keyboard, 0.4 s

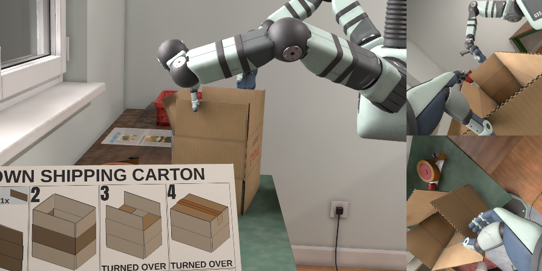R 111 236 1711, -23 17 -96, 5 99 17, 24, tips 12 21 105, 17 57 105, 4 57 105, -10 58 102. L 3 231 1489, 23 89 38, -13 42 -90, 81, tips 12 31 89, 18 -110 90, 3 -111 91, -10 -111 87. Base. Camera 1274, 1 22 98, 100 -4 0

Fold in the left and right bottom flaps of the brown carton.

R> a2 s9 L> d3 w9
